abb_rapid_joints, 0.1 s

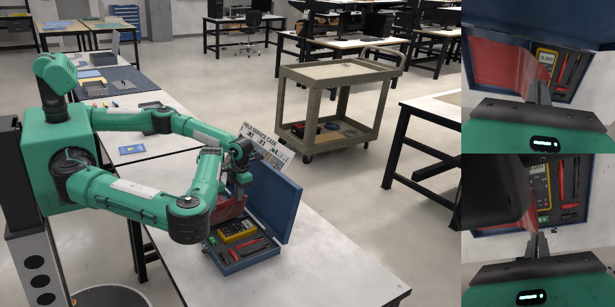R joints 93 56 -96 118 -90 86 -124, 507 -258 175, 0 0 -100, 10 -100 0, 4. L joints 91 -22 -95 42 -85 87 68, 623 -240 175, -1 -1 -100, 8 -100 1, 4. Torso joints 677. Base. Camera 113 -1226 942, 38 80 -46, 91 -42 2
T_ROB_R: MoveAbsJ [93.1,56.1,-95.6,117.9,-90.2,86.5,-123.8], vmax, fine, tool0;
T_ROB_R: g_MoveTo 4.0;
T_ROB_L: MoveAbsJ [91.2,-21.6,-95.2,41.5,-84.6,86.8,67.7], vmax, fine, tool0;
T_ROB_L: g_MoveTo 3.5;
Set_torso [677.4];
Set_base [0.0,0.0,0.0];

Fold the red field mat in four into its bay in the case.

T_ROB_R: MoveAbsJ [93.0,55.7,-95.7,118.0,-90.3,86.4,-123.4], vmax, fine, tool0;
T_ROB_R: g_MoveTo 2.0;
T_ROB_L: MoveAbsJ [91.1,-21.1,-95.2,42.3,-84.7,86.6,68.0], vmax, fine, tool0;
T_ROB_L: g_MoveTo 2.4;
Set_base [0.0,-0.1,0.0];
